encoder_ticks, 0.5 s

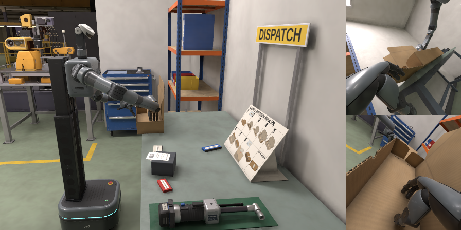R joints 60 47 -84 80 -70 35 128, 518 -15 868, 1 -1 -100, 20 98 0, 55, tips 16 13 123, 27 88 124, 6 82 124, -16 84 121. L joints -8 19 41 71 112 -98 -101, 380 397 825, 54 -63 -55, -35 43 -83, 83, tips 17 3 124, 28 -96 125, 6 -96 125, -17 -97 121. Torso joints 726. Base. Camera 497 -1813 1522, 10 94 -31, 100 -10 1
2733,2581,1089,2956,1247,2446,3500,55,16,13,123,27,88,124,6,82,124,-16,84,121,1953,2264,2515,2857,3320,935,894,83,17,3,124,28,-96,125,6,-96,125,-17,-97,121,726,0,0,2048

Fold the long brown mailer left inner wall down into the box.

2712,2567,1086,2929,1250,2443,3473,56,17,11,124,27,84,125,6,83,124,-16,84,121,1997,2351,2423,2979,3336,894,1057,83,17,3,124,28,-97,125,6,-97,124,-17,-97,121,726,0,0,2048
